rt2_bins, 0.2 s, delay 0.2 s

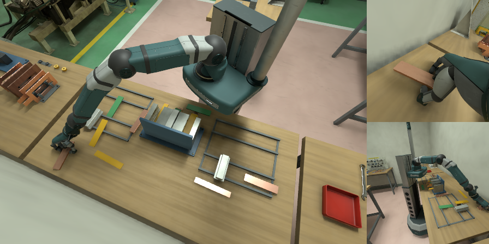R 777 -246 -3, 32 28 -91, 63 -78 -2, 28, tips 16 17 107, 16 76 107, 7 43 74. Base. Camera 531 378 842, -32 -38 -87, -76 65 -1

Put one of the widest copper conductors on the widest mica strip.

0 128 128 128 128 128 128 204 128 129 128 128 125 128 128 128 128 128 128 128
